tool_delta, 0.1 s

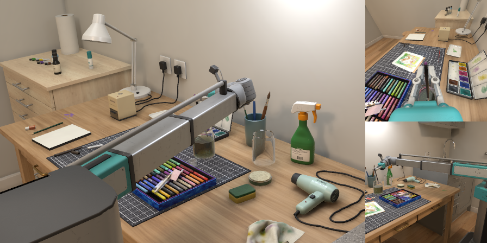R 10 601 1667, -79 28 54, 57 0 82, 6. Camera 826, -3 38 92, 100 7 0

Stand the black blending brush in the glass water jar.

R477500507500502500494
